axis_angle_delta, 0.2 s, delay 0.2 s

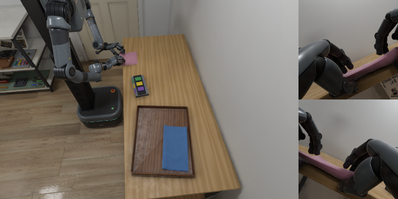R 320 -65 20, 70 37 -61, 64 5 76, 28, tips 17 23 123, 25 68 124, 6 67 125, -13 40 67. L 322 38 19, 70 -37 -61, -64 5 -77, 29, tips 17 -22 124, 25 -67 125, 6 -67 125, -13 -40 67. Base. Camera 437 -1127 953, 6 58 -81, 99 -11 -1

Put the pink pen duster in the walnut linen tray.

right position: 0.0 0.0 0.0; gripper: 1.6; thumb: 0.0 0.6 0.0; index: 0.0 -0.6 0.0; middle: 0.0 -0.8 0.0; ring: 0.0 0.0 0.0
left position: 0.0 0.0 0.0; gripper: 1.4; thumb: 0.0 -0.7 0.0; index: 0.0 0.8 0.0; middle: 0.0 0.9 0.0; ring: 0.0 0.0 0.0
